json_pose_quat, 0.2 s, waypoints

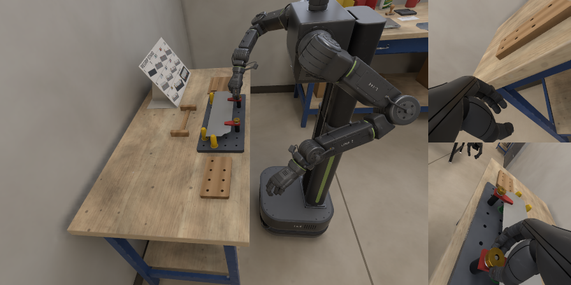R 350 -101 935, 0 0 -100, 33 94 0, 19, tips 8 23 104, 21 55 105, 6 55 105, -8 36 47, -19 35 43. L 193 422 848, 14 9 -99, -85 -50 -17, 22, tips 13 -22 104, 20 -57 105, 5 -57 105, -8 -34 55, -18 -33 50. Base. Camera 278 945 1593, 16 -72 -68, -99 -12 -11
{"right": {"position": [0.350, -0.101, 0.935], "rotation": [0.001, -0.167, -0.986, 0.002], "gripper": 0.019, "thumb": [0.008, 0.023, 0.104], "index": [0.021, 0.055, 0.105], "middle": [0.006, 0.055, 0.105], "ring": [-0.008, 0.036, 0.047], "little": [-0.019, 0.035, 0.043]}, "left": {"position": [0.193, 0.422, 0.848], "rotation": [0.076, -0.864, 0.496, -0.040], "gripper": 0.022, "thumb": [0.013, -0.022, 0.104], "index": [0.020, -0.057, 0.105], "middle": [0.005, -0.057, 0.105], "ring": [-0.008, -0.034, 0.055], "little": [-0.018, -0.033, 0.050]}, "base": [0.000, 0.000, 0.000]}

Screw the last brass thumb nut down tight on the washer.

{"right": {"position": [0.349, -0.100, 0.936], "rotation": [-0.002, -0.257, -0.966, 0.000], "gripper": 0.004, "thumb": [0.024, 0.051, 0.092], "index": [0.017, 0.040, 0.100], "middle": [0.004, 0.042, 0.099], "little": [-0.018, 0.034, 0.043]}, "left": {"position": [0.193, 0.423, 0.848], "thumb": [0.013, -0.022, 0.105], "index": [0.020, -0.056, 0.105], "middle": [0.005, -0.057, 0.106], "ring": [-0.009, -0.034, 0.055], "little": [-0.018, -0.033, 0.049]}}
